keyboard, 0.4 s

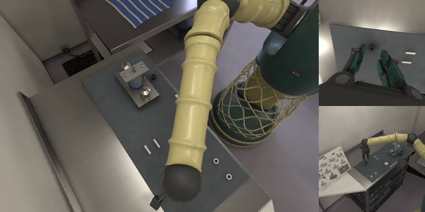R 53 656 27, 0 100 1, -42 -1 91, 42. Camera 755, 1 90 43, 100 -2 0

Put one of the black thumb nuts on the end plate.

> d1 f56 s1
